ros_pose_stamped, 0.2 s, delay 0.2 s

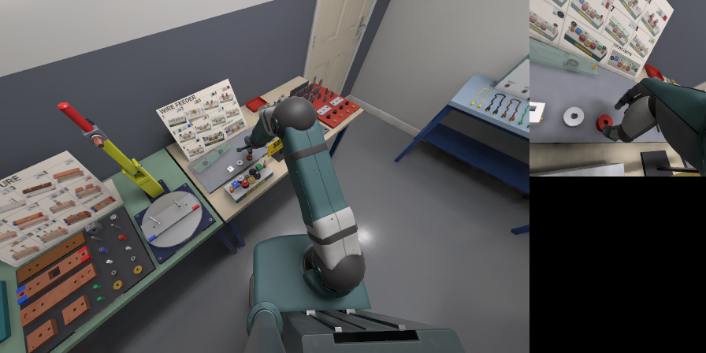R 641 241 67, -3 10 -99, 97 22 0, 25, tips 15 20 124, 15 74 125, 7 44 74. Base. Head -2 57. Camera 10 171 804, 54 -1 -84, -3 -100 0
pose: {position: {x: 0.6410, y: 0.2406, z: 0.0670}, orientation: {x: -0.623, y: -0.781, z: -0.031, w: 0.041}}
gripper: {position: 0.0245}
thumb: {thumb_x: 0.0153, thumb_y: 0.0196, thumb_z: 0.1240}
index: {index_x: 0.0155, index_y: 0.0745, index_z: 0.1251}
middle: {middle_x: 0.0065, middle_y: 0.0438, middle_z: 0.0739}
base: {forward: 0.0000, left: 0.0000, turn_left: 0.000}
head: {pan: -0.027, tilt: 1.000}

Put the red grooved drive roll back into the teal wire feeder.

pose: {position: {x: 0.6410, y: 0.2408, z: 0.0629}, orientation: {x: -0.623, y: -0.781, z: -0.031, w: 0.041}}
gripper: {position: 0.0265}
thumb: {thumb_x: 0.0153, thumb_y: 0.0180, thumb_z: 0.1240}
index: {index_x: 0.0154, index_y: 0.0755, index_z: 0.1253}
middle: {middle_x: 0.0066, middle_y: 0.0438, middle_z: 0.0745}
base: {forward: -0.0001, left: 0.0000, turn_left: 0.000}
